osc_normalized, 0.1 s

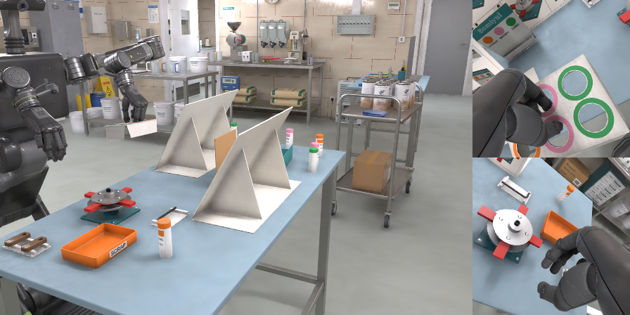R 460 -225 1043, 0 0 -100, 100 -1 0, 18, tips 15 30 124, 23 63 125, 7 63 125, -10 40 66, -21 39 59. L 392 141 1052, -20 -11 -97, -97 -9 21, 0, tips 15 -38 124, 16 -56 125, 6 -44 73, -10 -41 64, -21 -39 58. Base. Camera 1470 -910 1380, -49 82 -30, 86 52 -1

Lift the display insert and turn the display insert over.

[0.002, -0.002, -0.001, 0.000, 0.000, 0.000, 0.63, 0.000, 0.000, 0.000, 0.000, 0.000, 0.000, 0.000, 0.000, 0.000, 0.000, 0.000, 0.000, 0.000, 0.000, 0.000, -0.003, 0.002, 0.005, 0.041, 0.003, 0.007, 1.00, 0.000, 0.000, 0.000, 0.000, 0.000, 0.000, 0.000, 0.000, 0.000, 0.000, 0.000, 0.000, 0.000, 0.000, 0.000, 0.000, 0.000, 0.000]
